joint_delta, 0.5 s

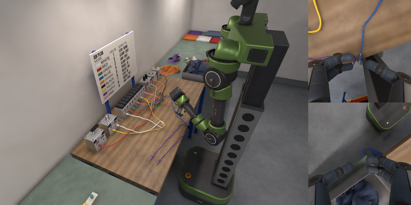R joints 68 6 114 -38 -99 -140, 154 -618 106, -14 10 -99, 57 82 0, 27, tips 0 -22 129, 12 21 131, -12 21 130. L joints -25 -15 132 46 -112 107, 282 44 85, -2 -4 -100, -47 -88 4, 25, tips 0 22 129, 12 -21 131, -12 -21 131. Torso joints 633. Base. Camera 55 1010 969, 34 -71 -62, -91 -41 -3

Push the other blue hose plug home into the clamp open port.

R500499502500499499501t500500500i500500500m500500500 L502500499500499498501t500500500i500500500m500500500 B500498500
